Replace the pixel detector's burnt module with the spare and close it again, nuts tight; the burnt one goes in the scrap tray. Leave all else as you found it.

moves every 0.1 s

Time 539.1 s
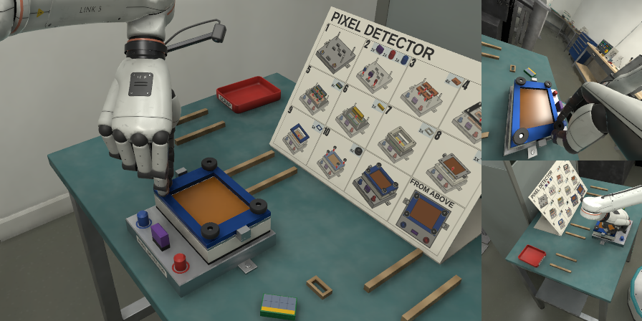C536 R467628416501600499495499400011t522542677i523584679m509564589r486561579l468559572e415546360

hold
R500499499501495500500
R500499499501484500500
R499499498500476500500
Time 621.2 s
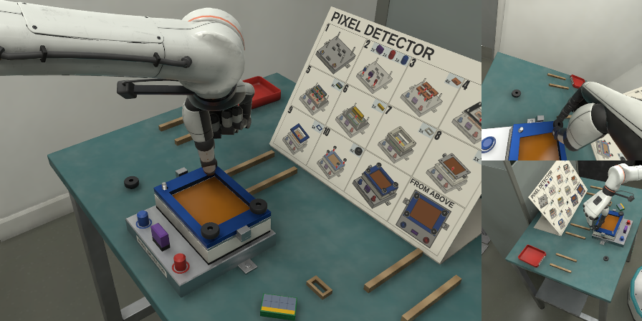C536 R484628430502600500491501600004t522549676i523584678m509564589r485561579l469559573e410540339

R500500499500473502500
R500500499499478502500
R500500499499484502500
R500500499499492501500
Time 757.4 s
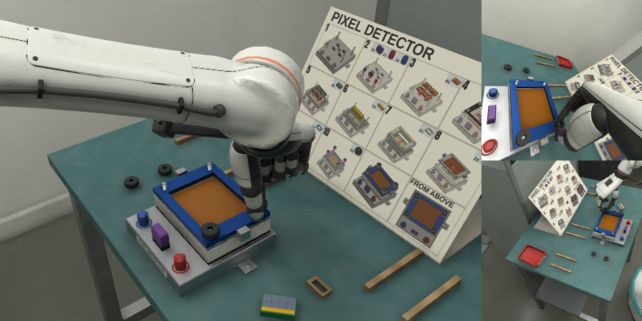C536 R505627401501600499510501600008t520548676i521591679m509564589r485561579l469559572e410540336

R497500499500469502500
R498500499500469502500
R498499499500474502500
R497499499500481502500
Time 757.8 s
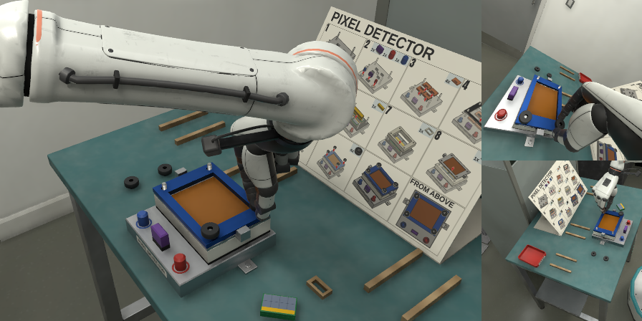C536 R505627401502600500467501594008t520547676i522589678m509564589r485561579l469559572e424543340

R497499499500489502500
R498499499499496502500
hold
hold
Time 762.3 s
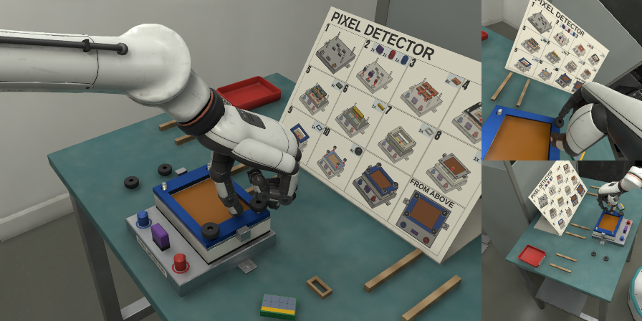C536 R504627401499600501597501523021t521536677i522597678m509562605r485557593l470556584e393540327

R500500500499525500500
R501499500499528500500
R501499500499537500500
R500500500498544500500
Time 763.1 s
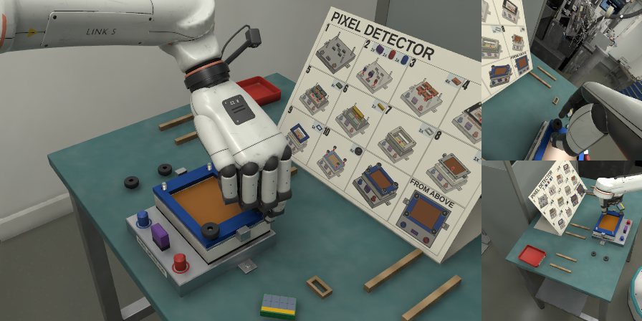C536 R505627401501600501554501416022t521536677i522597678m509562605r485557593l470556584e413542347

R500501501499535501500
R500500500499525502500
R500501500499512502500
R500501499499503501500
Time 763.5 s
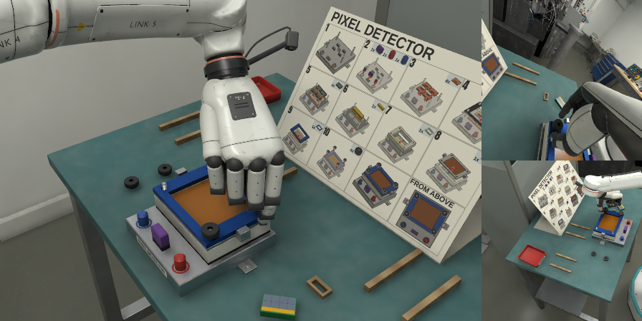C536 R505627401500600501527501404022t521536677i522597678m509562605r485557593l470556584e422546356

R499500499
Rt500504500i500495500
Rt500505500i500494500
Rt500505500i500494500
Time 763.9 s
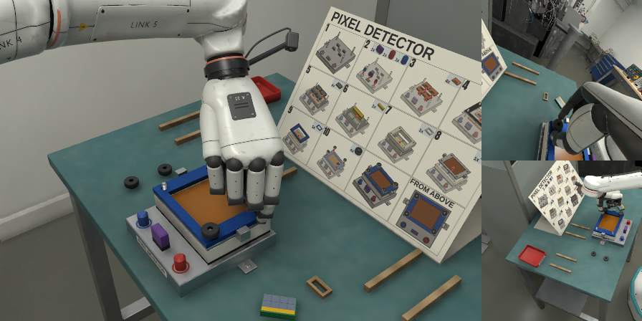C536 R505628401500600500526500404015t521540677i522592679m509562605r485557593l470556584e422546357

Rt500504500i500493500
Rt500504500i500493500
Rt500499500i501493500
Rt500502499i501496498
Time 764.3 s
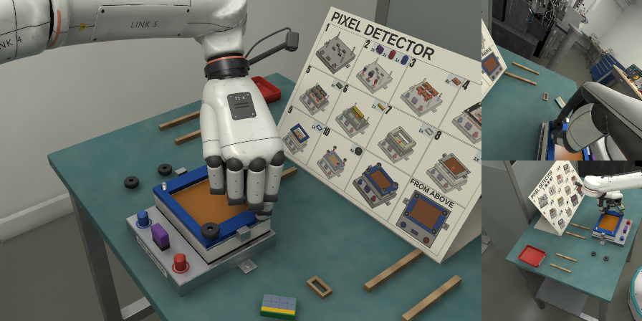C536 R505628401500600500526500404012t521541677i522586679m509562605r485557593l470556584e422546357

Rt500507498i501493497m500500497r500500498l501500498
Rt501511497i501490496m500499495r500500496l501501496
Rr500500496
R500499499500498500500m500500495r500500496l501501496
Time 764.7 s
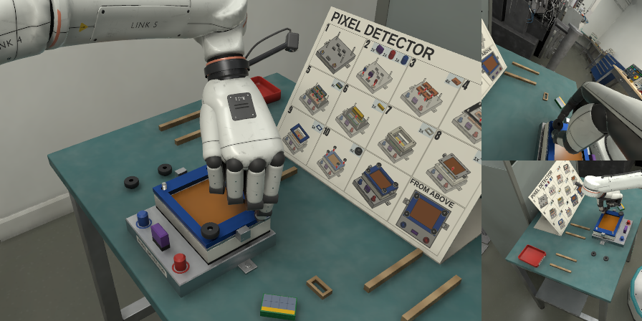C536 R505628401499600500526500404009t521543676i522586678m509562601r486557590l470557581e422546357

R500498500500492500500m500500495r500501496l500501497
R500498500500485500500m500500496r500501496l500500497
R499498499501477500500m500500496r500501496l500501497
R499498499501471500500m500500496r500501496l500501497
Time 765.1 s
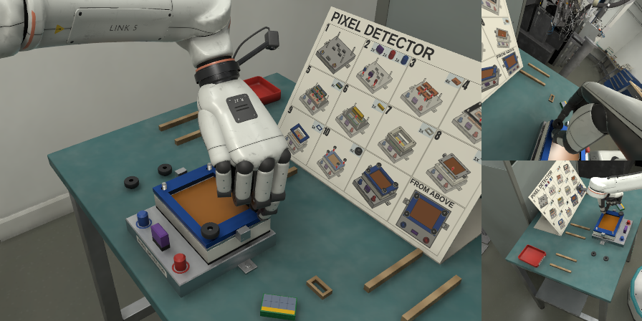C536 R505628401498600500552501415009t523544676i522586678m510562595r486558584l470558576e418544352

R499498500501470499500i502489497m500500496r500501496l500501497
R499498500501470499500m500500496r500501497l500501497
R498498500501469499500
R498498500501469499500t499508498m499502498r500502498
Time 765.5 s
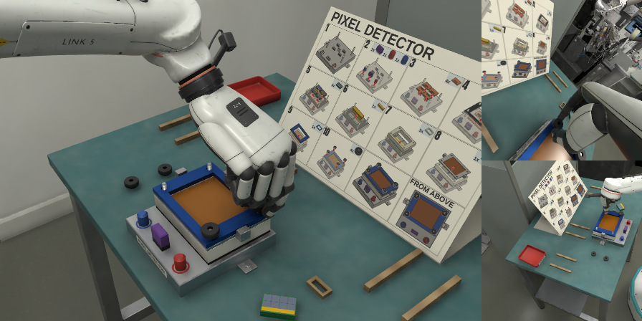C536 R505628401499600499585501448009t523545676i522587678m510562590r486559581l470559573e408541341

R498498500501469499500
R498498500501469500500
R498499500501469500500
R498499500502470500500t498506499m500500499
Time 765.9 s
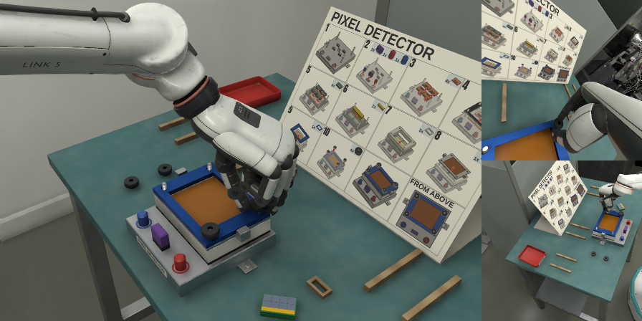C536 R505628401499600498600501492009t522546676i522588679m509564589r486561580l470559572e400540331

R497499500502469500500
R497500500502470500500t499505499
R498500499502474500500
R498500499502477500500
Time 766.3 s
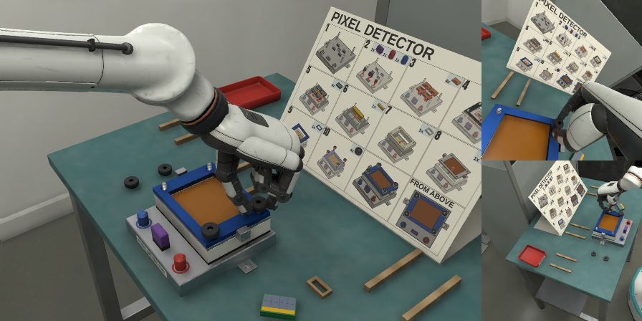C536 R505628401499600499594501535009t521546676i522589679m509564589r486561580l469559572e394540327

R497500499501478500500
R497500499501478501500
R497500499501479501500
R497500499501478501500
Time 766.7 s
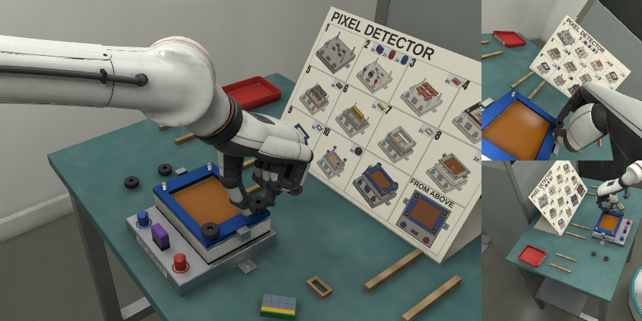C536 R505628401500600498580501561009t521547676i522589679m509564589r486561580l470559572e394540328

R497499499501478501500
R497499499501478502500t501504499
R497499499501475502500i502485496
R497499499501472501500
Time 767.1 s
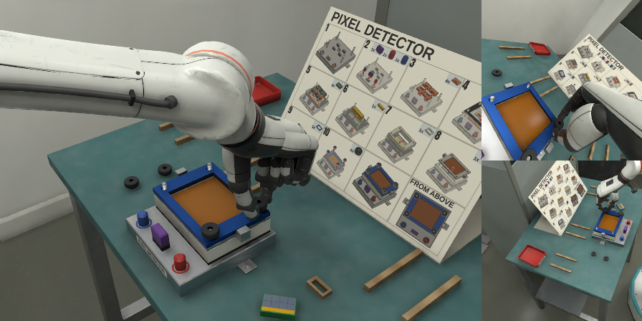C536 R505627401501600499549501587009t521547676i521590679m509564589r486561580l469559572e399540331

R497499499501471501500t501503499
R497499499501470502500
R497499499501469503500
R497499499500469502500
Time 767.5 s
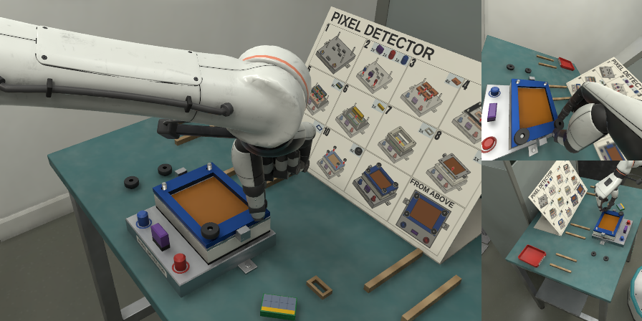C536 R505627402502600500505500600009t520546676i522589679m509564588r486561580l469559572e410540336

R497500498500469502500
R497500498500470502500t502505499
R498499498500474502500
R498499498499480503500
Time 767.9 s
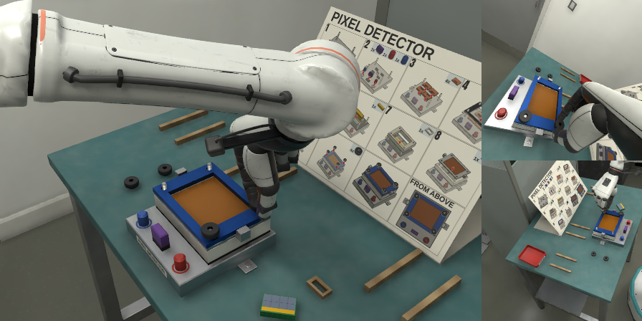C536 R505627401502600501464500593009t520545676i522588679m509564588r486561580l469559572e423543340

R498500498499488502500
hold
R498500497
hold
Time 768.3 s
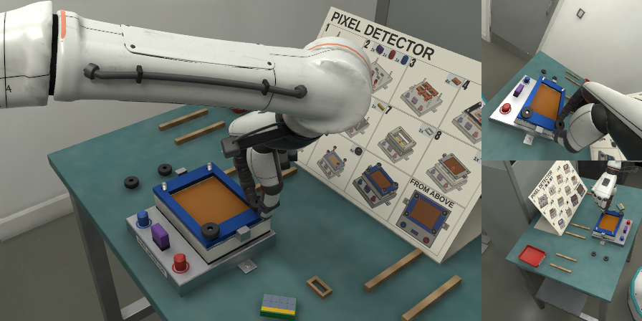C536 R505627401501600500457500591009t520545676i522588679m509564588r486561580l469559572e427544341

hold
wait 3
R498499498
R499498498t504506499
R499498498
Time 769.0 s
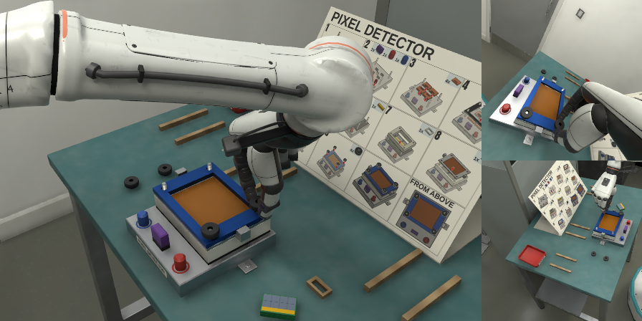C536 R505627401501600500458500591009t520545676i522587679m509564588r486561580l469559572e427544341

R498498498
R498497498
hold
R499497499
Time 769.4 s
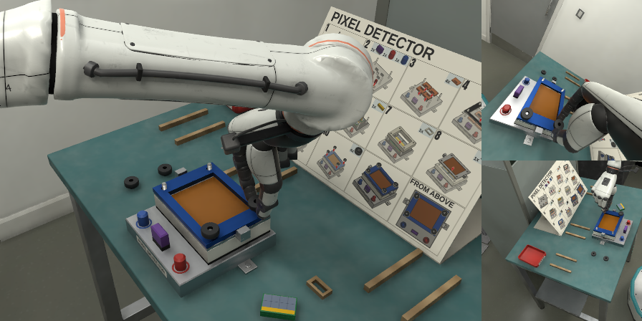C536 R504626401500600500458500591010t522544677i522587678m509564588r486561580l469559572e427544341

R500497499i502489497
R500496500t500504499i501492498m500500501
R500495500t499503499i500495499m500500503r500500501l500499501
R499495500m500499504r500499503l500499502
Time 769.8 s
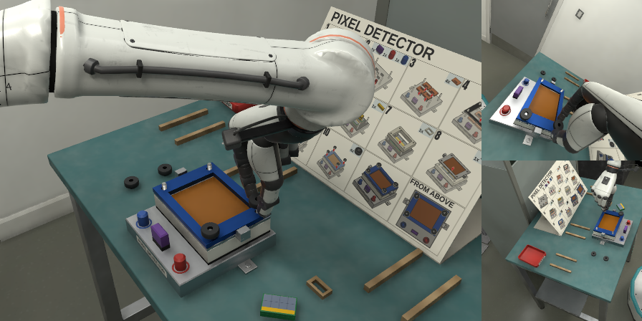C536 R505625401500600500458500591011t523543677i522586678m509564589r486560580l469559573e427544341

R499495499m500499504l501499503
R499495500m500499503r500499503
R499495500
hold
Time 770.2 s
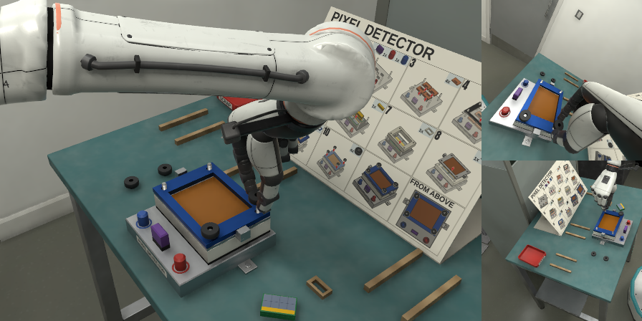C536 R504623401500600500458500591010t522543677i522586679m509562593r486559584l470558576e427544341

hold
hold
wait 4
R499497500
R499495500
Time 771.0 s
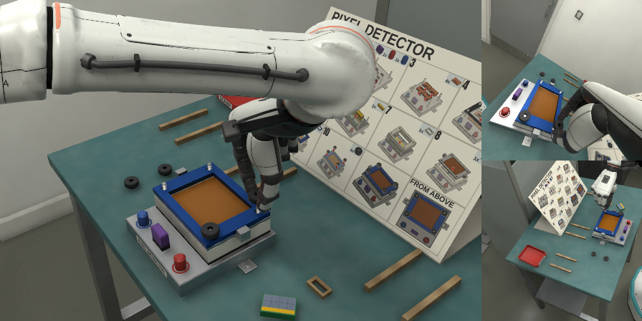C536 R504622402500600500458500591010t522542677i522586679m509562593r486559584l470558576e427544341

R499492500
R500491499500502500500
R503492500500506500500
R506493501500509500500
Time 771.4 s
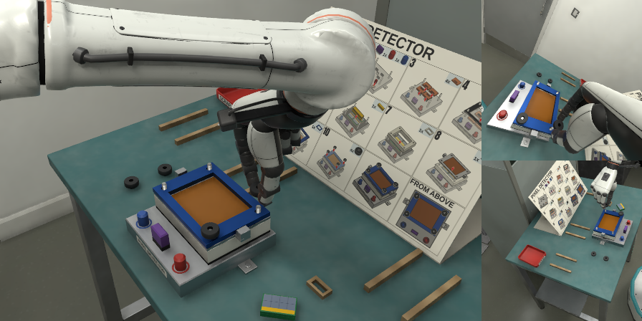C536 R505619402500600500463500593010t522542677i522586679m509562593r486559584l470558576e426544341

R509495502500511500500
R510497502500512500500i501495498m500501501l500500501
R511498503500513500500t500505499i501494498
R512498503501514499500t500506499i501493498m500501500r499501499l500500499
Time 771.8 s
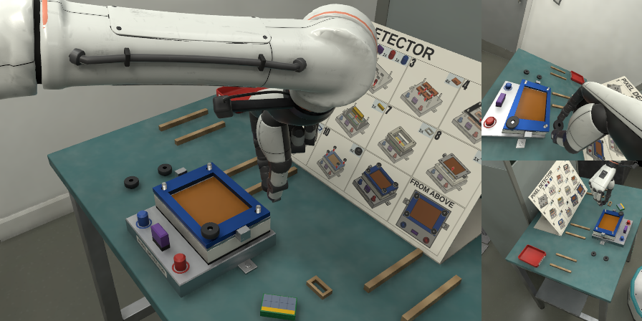C536 R510618403499600499482501598010t522542677i522586678m509563594r486559584l470558576e425544340

R513499503501515499500t500507498i501492498m500501498r499501497l500501498
R513499503500515499500t500508498i501491498m500501497l500501497
R514499503500516498500t500509497i501490497m500501497r500501497
R515498504501516498500t500510498
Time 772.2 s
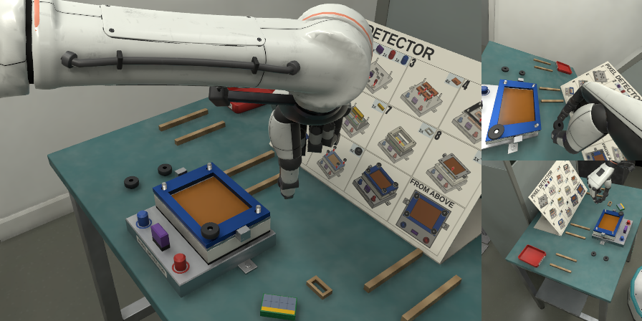C536 R517618405499600499505501600011t521543676i522585678m509564591r485560581l469559573e424543340

R515499504501517499500t501510498m500500498l500500499
R516500505500517499500r500501499
R515500505500517498500
R515500505500518498500
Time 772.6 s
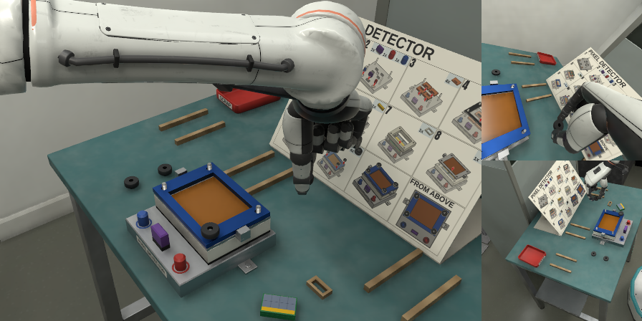C536 R524618407499600499531501595010t522543677i522585678m510564589r486561580l469559572e423543340

R515501504500518498500
R515503504500518498500
R513507504500518499500
R510510502500517499500
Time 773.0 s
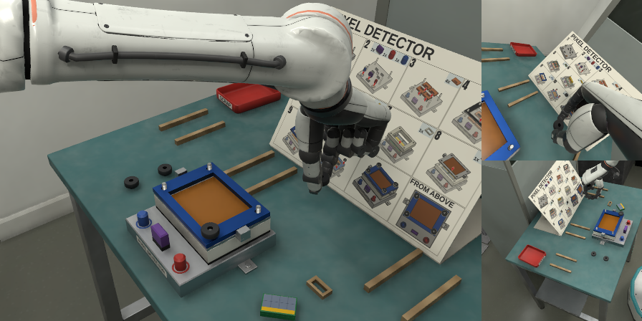C536 R530620409498600499553502585010t522543677i522585678m510564589r486561580l469559572e422543341

R506513501500517498500
R502515500500517498500
R500515500500517498500
R499515500500517499500
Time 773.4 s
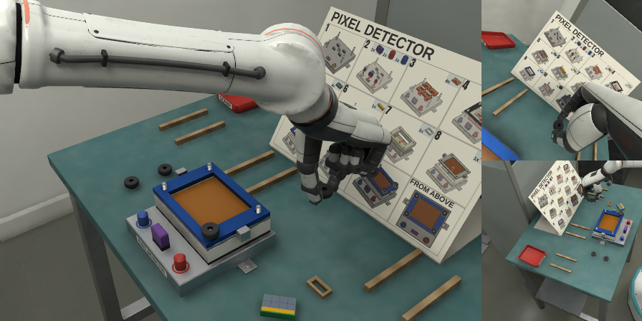C536 R532627409499600500573501568010t522543677i522585678m510564589r486561580l469559572e420542341

R499515500499516499500
R499514499499514498500
R499514499500509498500
R498513499500504499500
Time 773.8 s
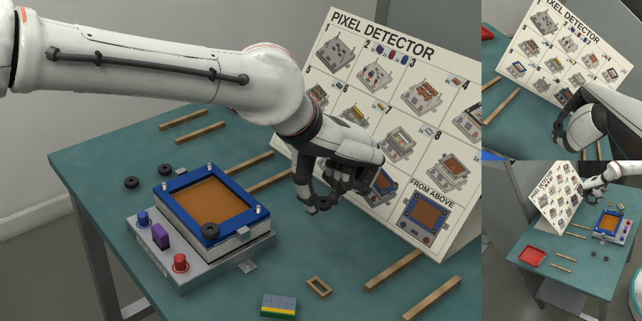C536 R532634409500600500586500551010t522543677i522585678m510564589r486561580l469559572e418542341

R498513499t500508498i501492498
R498513500t501505499i501495499
R499511500t500504499i500496499m500499502r500499502l501500502
R500510500m500499504r500499503l501499503
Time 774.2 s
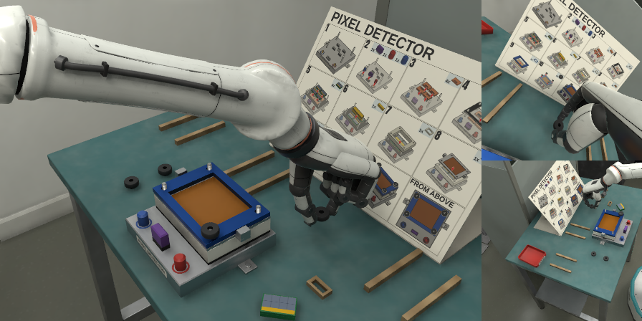C536 R532639409500600500586500551011t522542677i522586678m510563590r486560581l469559574e419542342

R500509500r500499503
R500509499m499500503r500499502l501499502
R500507499
R500505499
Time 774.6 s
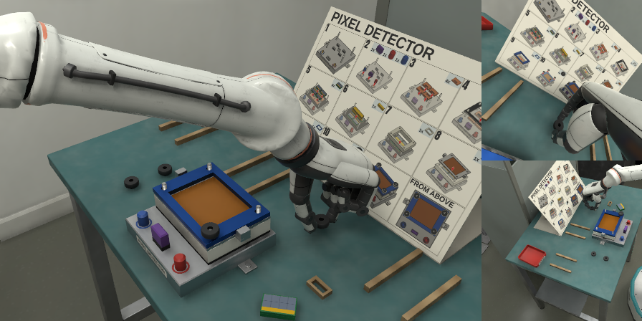C536 R532643409499600500586501551010t522543677i522586678m509563594r486559584l470557576e421543343

hold
hold
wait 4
R499500500
R499501500
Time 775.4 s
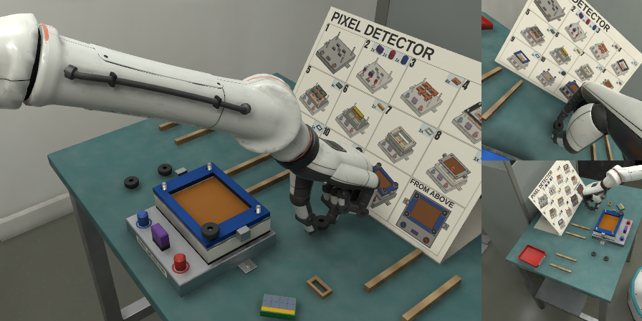C536 R532644409500600500586500551010t522543677i522586678m509563594r486559584l470557576e421543343

hold
R499500499
R499500499
R500500499
R500500499
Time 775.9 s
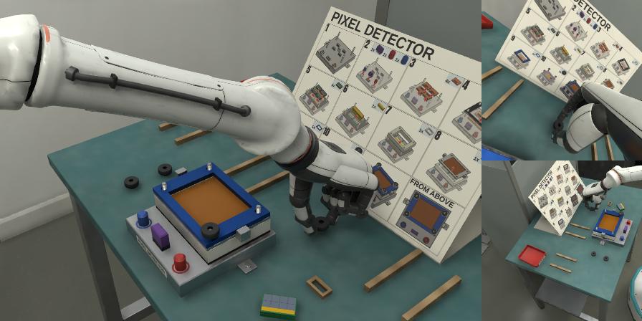C536 R532645409500600500586500551010t522543677i522586678m509563594r486559584l470557576e421543343

R500500500
R500501500
R499501500
hold
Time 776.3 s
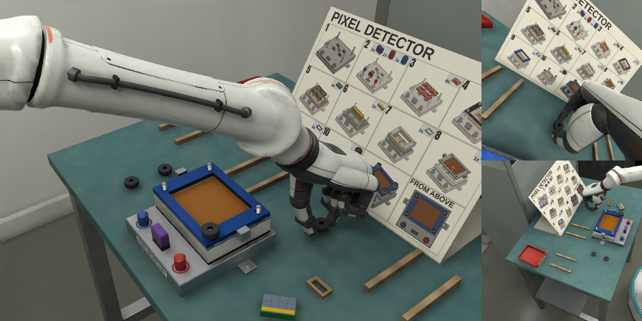C536 R532645409500600500586500551010t522543677i522586678m509563594r486559584l470557576e421543343

R499500500
hold
R499501499
R500500499
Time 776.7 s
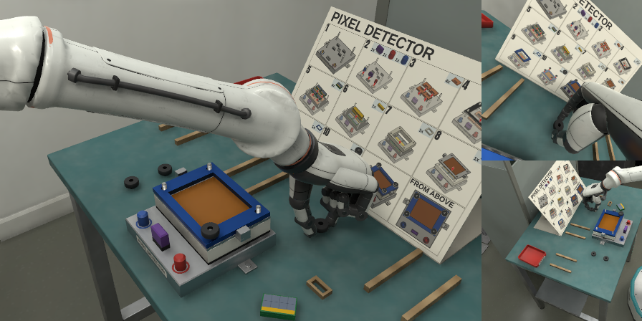C536 R532646409500600500586500551010t522543677i522586678m509563594r486559584l470557576e421543343

R500500499
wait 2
Rt500503499i500496499m500500501
Rt500501500i500499500
Rt500499500i500501500m500500499
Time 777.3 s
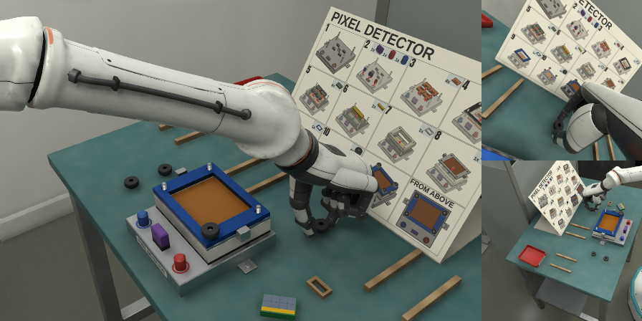C536 R532646409500600500586500551011t521542676i522586678m509563594r486559584l470557576e421543343

Rt500499500m500500499
Rt500498500i500502500
Rt500498500i499503500
Rt500495500i499509500m500500502r500499502l500500501
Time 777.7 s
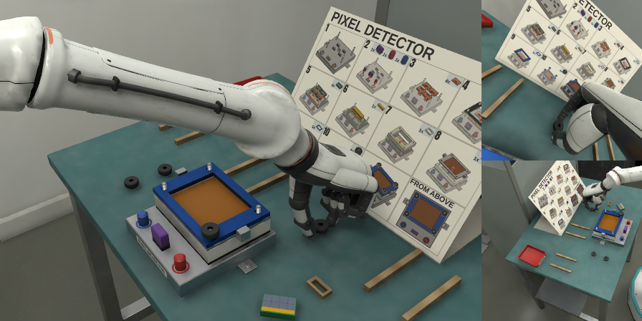C536 R532646409500600500586500551014t521540677i522587678m509563594r486559584l470557576e421543343

Rt500494500i499513500m500499507r500499503l500498503
Rt500497500i499512500m500499507r500501505l501497504
Ri499508499m500500507r500501505l501498504
Rt500501500m500500503r500500503
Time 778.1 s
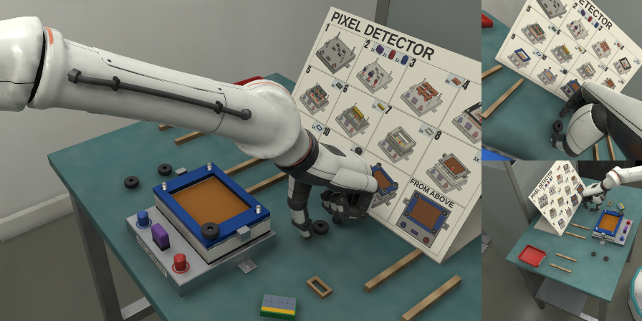C536 R532646409500600500586500551025t521535677i521601678m509562601r486559589l470555580e421543343

Ri500499500m500500503r500499502l500500502
Ri500496501m500500502r500499502l500500502
Ri500495501r500499502
Ri500496500m499500501r500499502l500501502
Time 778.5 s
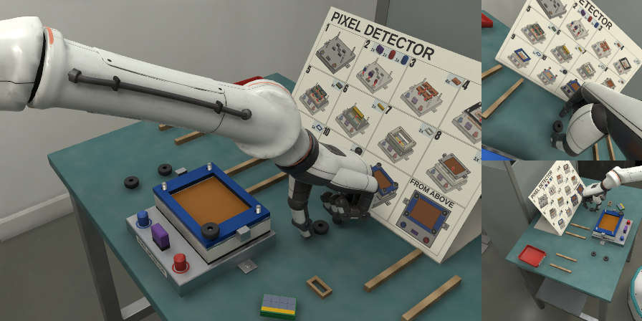C536 R532646409500600500586500551024t521535677i521600678m509562604r486558592l470555583e421543343

Rr500499502
R500497499m500500501
R500494499
R499491499
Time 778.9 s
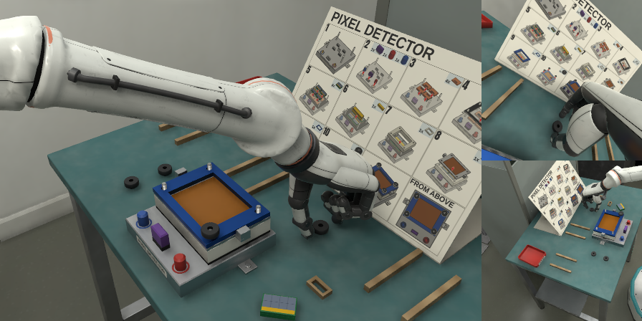C536 R532645409500600500586500551023t521536677i521598678m509561605r486557594l470555584e421543343

R499490500
R499489500
R500489500
R500488499
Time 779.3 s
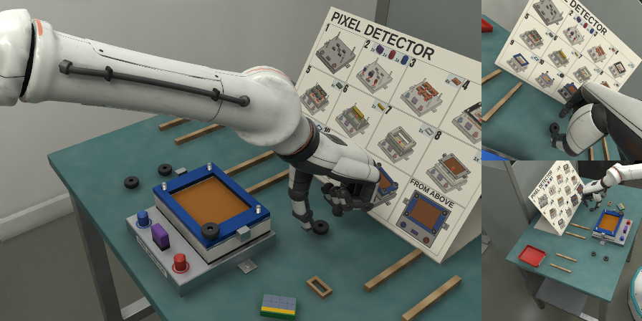C536 R532640409500600500586500551023t521536677i521598678m509561605r486557594l470555584e420542342

R499488499
R499486499
R499484500
R499483500
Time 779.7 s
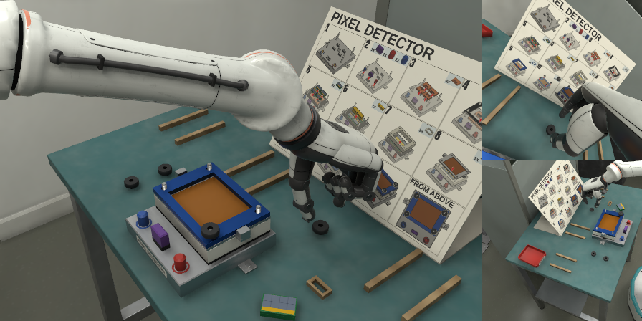C536 R532635409500600500586500551023t521536677i521598678m509561605r486557594l470555584e418542341

R499483499
R500483499500505500500
R500482500500510500500
R499482501500514500500
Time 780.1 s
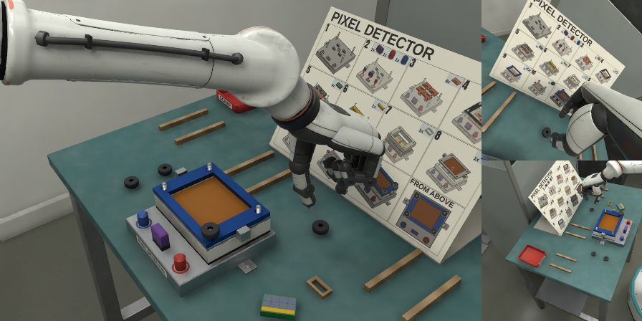C536 R532627409500600500590500544022t521536677i521598678m509561605r486557594l470555584e416542341

R498482500499516500500
R496482499499517500500
R493484498499518500500
R488488495499518500500
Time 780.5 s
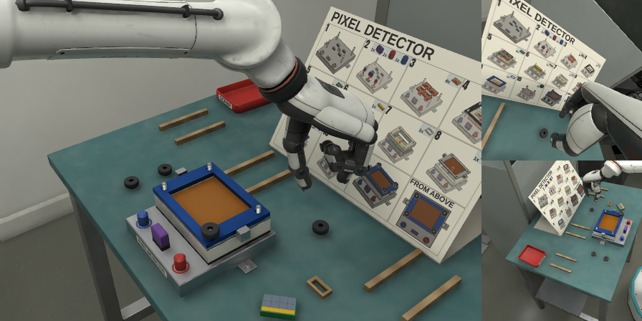C536 R531621409500600500597500523022t521536677i521598678m509561605r486557594l470555584e413541341

R485492493499518500500
R483496491499518500500
R481499491499518500500
R480501491499518500500
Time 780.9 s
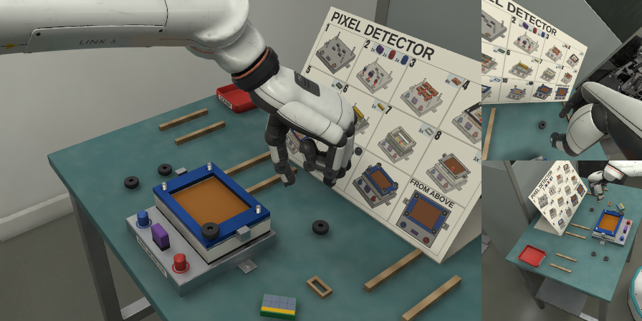C536 R524618405500600501600500492022t521536677i521598678m509561605r486557594l470555584e409540339

R480501491499518501500
R482501491499518501500
R482500492499519501500
R481500492499519501500
